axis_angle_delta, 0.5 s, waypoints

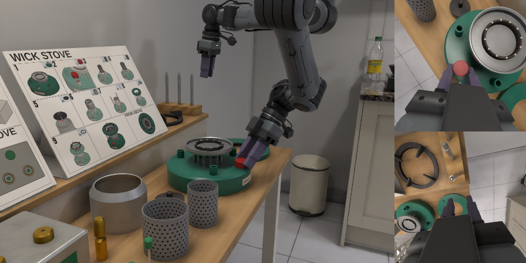R 469 -291 259, 14 1 -99, 7 -100 0, 32. L 184 14 70, 36 44 -82, 78 -63 0, 36. Base. Camera -135 834 400, 48 -83 -27, -87 -50 0

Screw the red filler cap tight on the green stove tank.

right position: 0.0 0.0 0.0
left position: -0.1 0.3 0.0; rotation: 0.00 0.00 -1.00 18.8; gripper: 3.1
base: 0.0 0.0 0.0
